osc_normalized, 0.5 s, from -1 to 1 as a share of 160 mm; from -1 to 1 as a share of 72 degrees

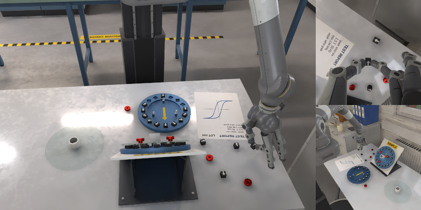R 628 312 805, 4 1 -100, 93 35 4, 12, tips 0 -19 175, 30 100 174, 0 16 177, -30 100 174. Base. Camera 1176 -184 1600, -71 15 -69, 20 98 1

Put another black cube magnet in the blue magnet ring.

[-0.261, -0.184, 0.137, -0.006, 0.001, -0.253, 1.00, 0.000, 0.000, 0.000, 0.000, -0.012, 0.005, 0.000, 0.000, 0.000, 0.000, -0.020, 0.008, 0.000, 0.000, 0.000]
